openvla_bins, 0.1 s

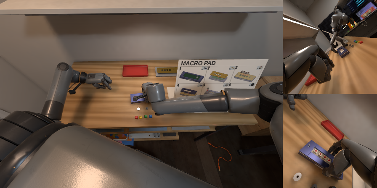R 29 11 675, 0 54 84, -14 -83 54, 55, tips 17 10 124, 27 82 125, 6 82 125, -13 40 67. L -195 -41 666, 53 42 74, -84 38 39, 0, tips 23 -44 81, 23 -47 124, 6 -44 75, -13 -41 67. Head 22 56. Camera 595, 0 -56 -83

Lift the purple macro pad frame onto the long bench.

128 128 128 128 128 128 132 128 132 128 128 127 128 128 127 128 128 128 127 128 128 128 128 128 128 0 128 128 128 128 128 128 128 128 128 128 128 128 128 128
